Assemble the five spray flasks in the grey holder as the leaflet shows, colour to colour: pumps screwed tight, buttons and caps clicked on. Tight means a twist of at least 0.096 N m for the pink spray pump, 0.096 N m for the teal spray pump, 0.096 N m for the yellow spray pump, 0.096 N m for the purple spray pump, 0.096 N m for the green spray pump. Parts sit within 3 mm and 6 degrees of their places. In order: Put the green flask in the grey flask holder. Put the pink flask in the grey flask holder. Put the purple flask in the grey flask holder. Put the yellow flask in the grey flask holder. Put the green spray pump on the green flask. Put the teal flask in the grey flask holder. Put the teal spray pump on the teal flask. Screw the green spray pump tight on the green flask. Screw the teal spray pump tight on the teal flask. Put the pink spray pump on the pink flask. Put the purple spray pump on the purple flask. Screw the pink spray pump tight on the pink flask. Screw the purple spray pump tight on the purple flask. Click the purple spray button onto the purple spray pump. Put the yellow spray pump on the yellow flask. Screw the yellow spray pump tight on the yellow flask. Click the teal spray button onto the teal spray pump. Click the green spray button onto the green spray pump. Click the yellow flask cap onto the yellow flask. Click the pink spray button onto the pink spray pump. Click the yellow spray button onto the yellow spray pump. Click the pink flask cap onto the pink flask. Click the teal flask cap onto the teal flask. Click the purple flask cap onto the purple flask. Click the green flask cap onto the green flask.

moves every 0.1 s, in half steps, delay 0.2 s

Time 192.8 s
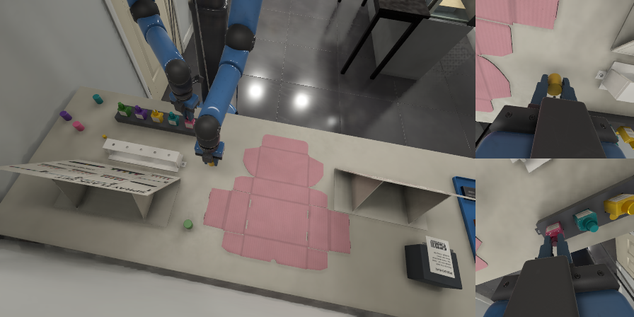C564 R460685384500600500410500543013e423624455 L485695339501600500402501519028e508617413

hold
hold
hold
R494480500
R484462498500496500500
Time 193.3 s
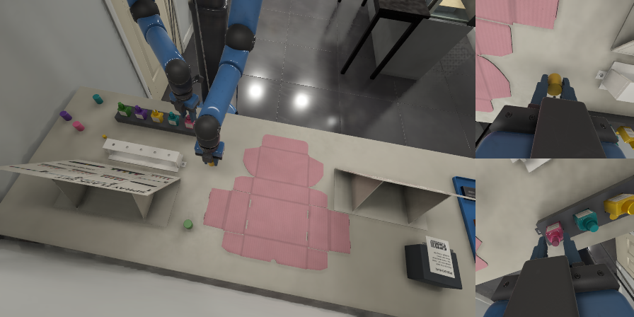C564 R460685384500600500410500543034e423624455 L485695339501600500402501519028e508617413

R459460492500490500505
R428472491500482500500
R401496487500476500500
R387518484501472502500
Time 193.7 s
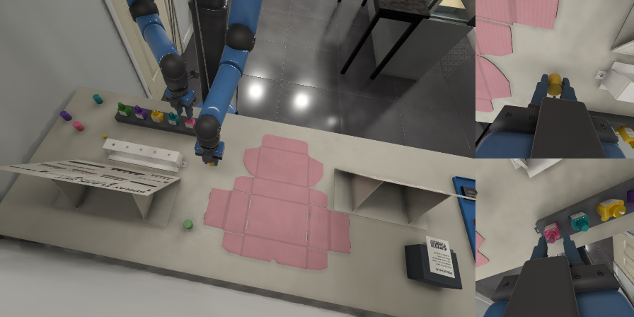C564 R454678383500600499407501538034e421625457 L485695339501600500402501519028e508617413

R380528482501470502500
R378530483500470500497
R378530483498470501500
R378530483499470503500
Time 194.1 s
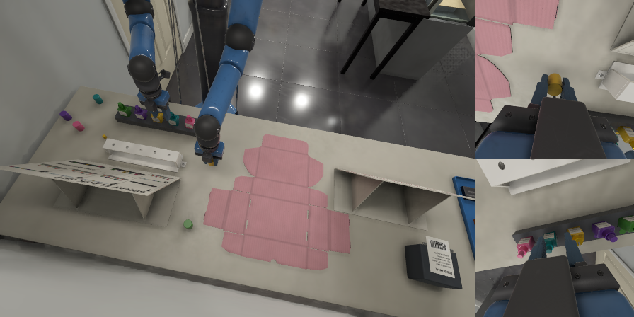C564 R429682379501600500402501517039e416625458 L485695339501600500402501519028e508617413

R380530482499470503507
R379530480499470503500
R377530481501470502500
R380530482501470502500
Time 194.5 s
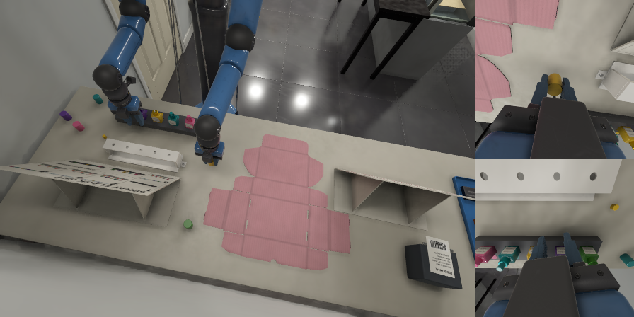C564 R402688376501600500400501495036e412625454 L485695339501600500402501519028e508617413

R391526484499472503500
R407522486499476503500
R434516489499484503500
R459508494499490503500
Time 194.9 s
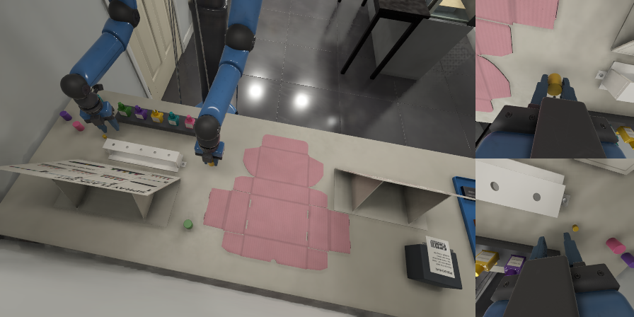C564 R378694373501600500404501473036e404622445 L485695339501600500402501519028e508617413

R481502496
R495500498
hold
hold
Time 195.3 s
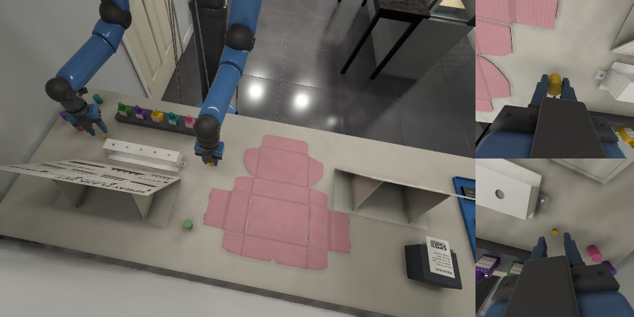C564 R370696371500600500406500467036e402621443 L485695339501600500402501519028e508617413

hold
R501514502
R503530501
R503538501
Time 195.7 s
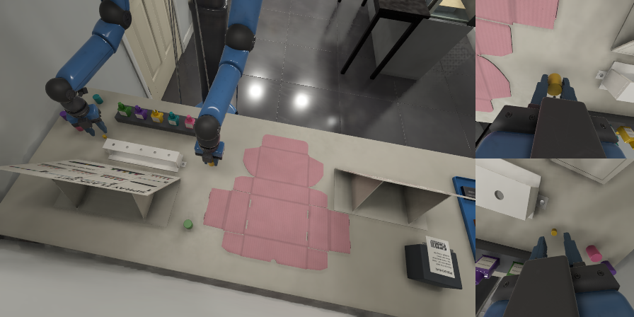C564 R370698372500600500406500467036e402621443 L485695339501600500402501519028e508617413

R502538499
R500530500
R500520500
R500510500
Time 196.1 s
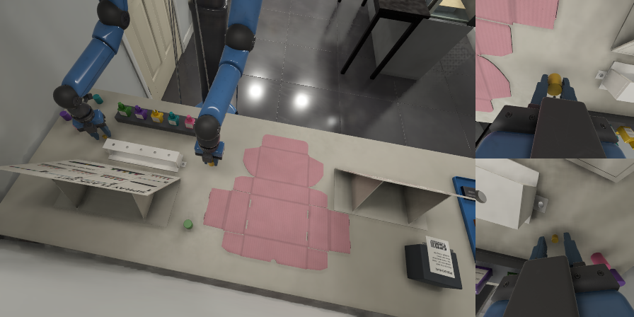C564 R370706371500600500406500467036e401620440 L485695339501600500402501519028e508617413

hold
R500500500
R501500502500500500471
hold
hold
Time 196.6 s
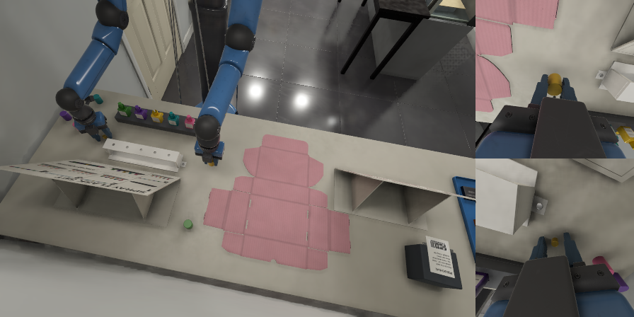C564 R370707372500600500406500467036e400620440 L485695339501600500402501519028e508617413

hold
hold
hold
R500496500
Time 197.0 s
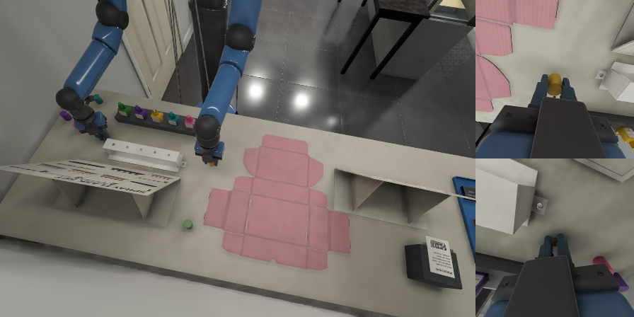C564 R370707372500600500406500467013e400620440 L485695339501600500402501519028e508617413

R500480500
R500462500
R501456502
R500458500
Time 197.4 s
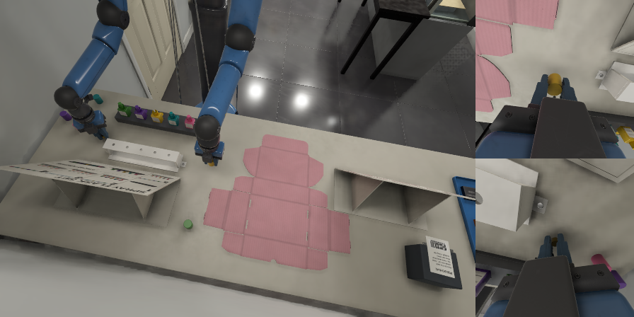C564 R370703371500600500406500467013e401620442 L485695339501600500402501519028e508617413

R500474500
hold
hold
hold
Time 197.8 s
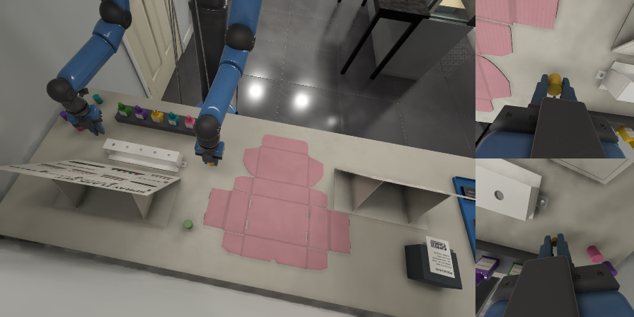C564 R370697372500600500406500467013e402621443 L485695339501600500402501519028e508617413

R517492506
R540484515500502500500
R568476525500504500500
R589468532500506500500
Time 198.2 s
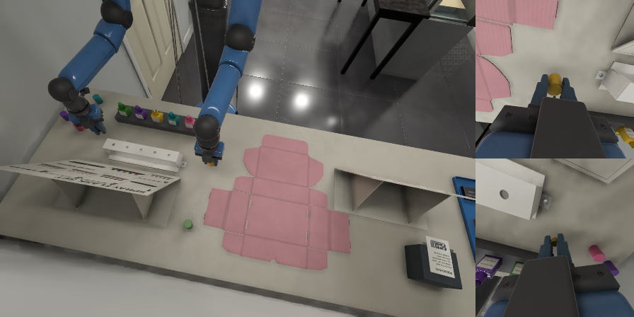C564 R374695373500600500405500468013e404622446 L485695339501600500402501519028e508617413

R604462537500508500500
R609460539501508497500
R612460541501508497500
R612462541501508497500
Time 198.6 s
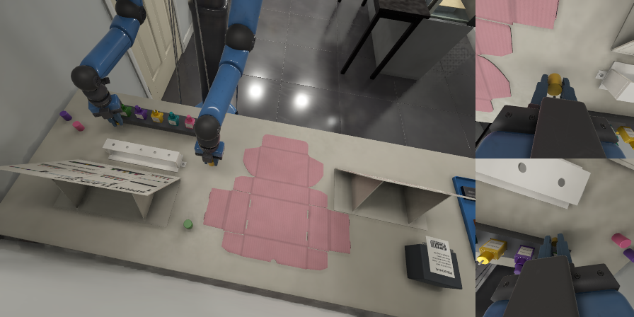C564 R396687380500600500404499473013e412625459 L485695339501600500402501519028e508617413

R607466538501506497500
R595472534499506498500
R569488525
R544502515502502499500
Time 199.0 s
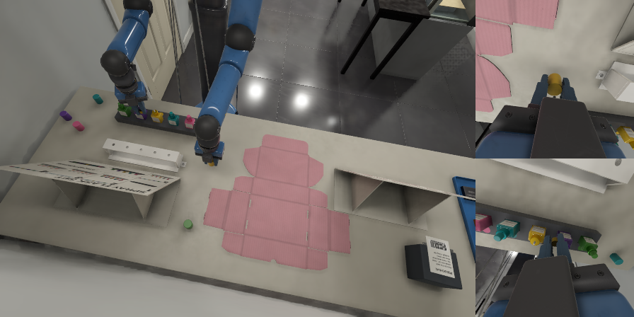C564 R419680388500600499402500478013e415626468 L485695339501600500402501519028e508617413

R522504507
hold
hold
hold
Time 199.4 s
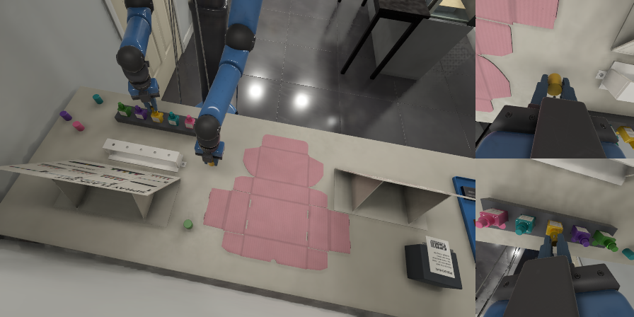C564 R425680390500600500402500479013e415626470 L485695339501600500402501519028e508617413

hold
R503500501
R503504501
R502508499
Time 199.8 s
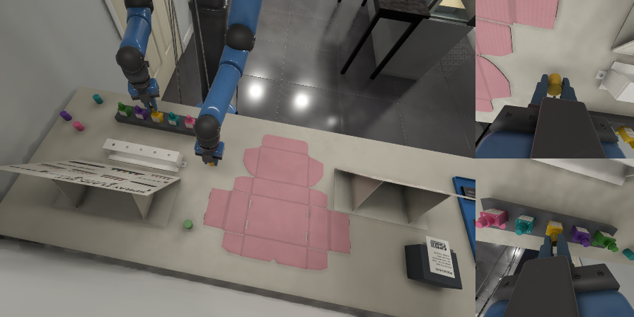C564 R425680390500600500402500479013e415626470 L485695339501600500402501519028e508617413

R500510500
R500512500
R500512500
R500506500
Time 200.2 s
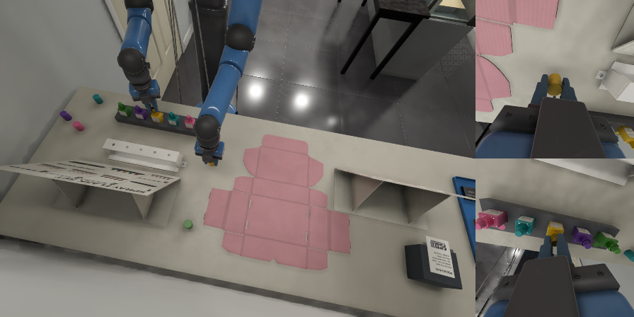C564 R425683390500600500402500479013e415626470 L485695339501600500402501519028e508617413

hold
R500500500
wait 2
R500506500
R500512500
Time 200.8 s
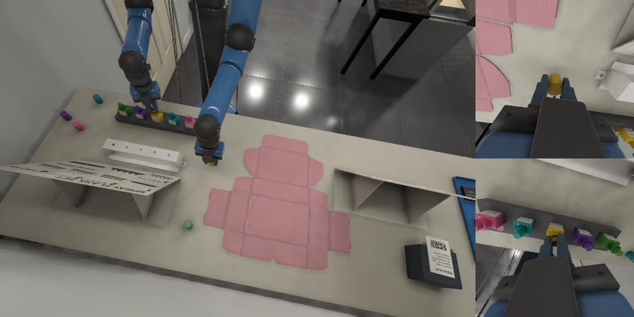C564 R425684390500600500402500479013e415626470 L485695339501600500402501519028e508617413

R500514500
R501514502
R500514500
hold
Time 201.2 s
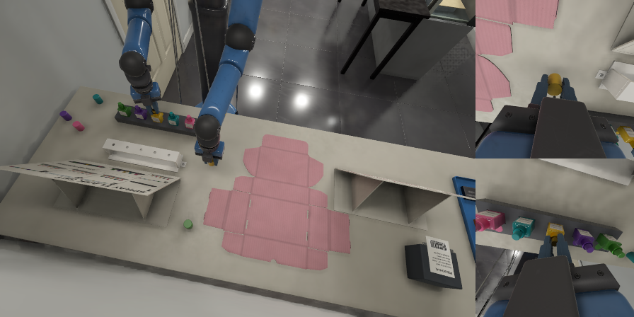C564 R425685390500600500402500479013e415626469 L485694339501600500402501519028e508617413

R500508500
R500502500
R500498500
R500492500
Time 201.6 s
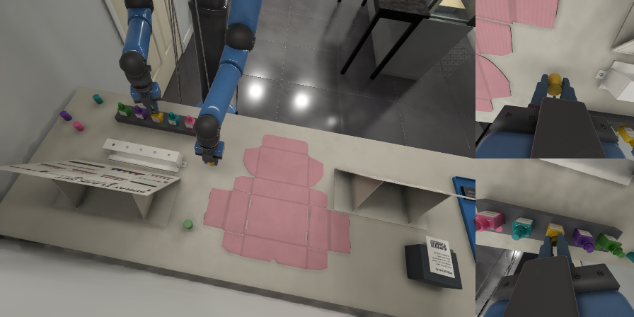C564 R425685390500600500402500479013e415626470 L485695339501600500402501519028e508617413

hold
hold
hold
hold
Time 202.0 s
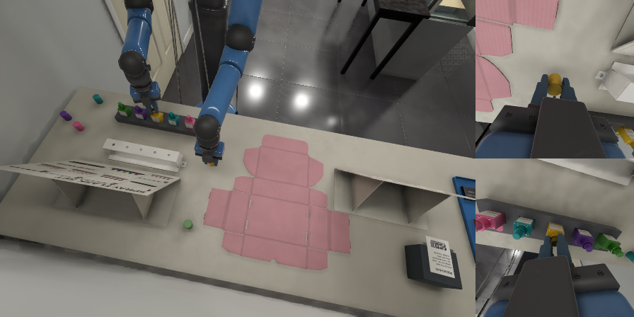C564 R425684390500600500402500479013e415626469 L485695339501600500402501519028e508617413

hold
R500502500
R500506500500500500521
hold
hold
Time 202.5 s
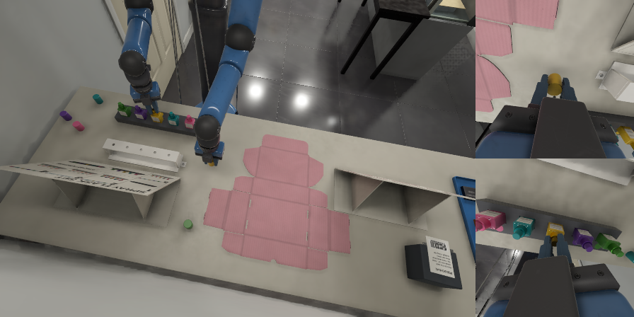C564 R425685390500600500402500479013e415626469 L485695339501600500402501519028e508617413

R501500502
hold
hold
hold
